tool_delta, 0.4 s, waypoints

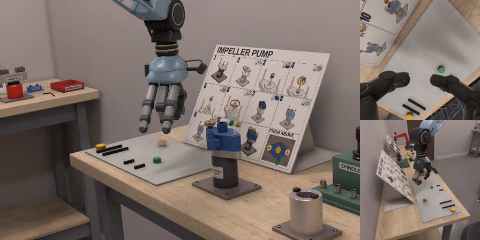R -49 383 1537, 0 100 0, -34 0 -94, 35, tips 0 -30 158, 30 124 157, 0 28 160, -30 125 157. Base. Camera 1334, -2 24 97, 100 8 0

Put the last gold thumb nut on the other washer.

R436431550500500467500t500499499i500500501m500500500r500500500 B500500500
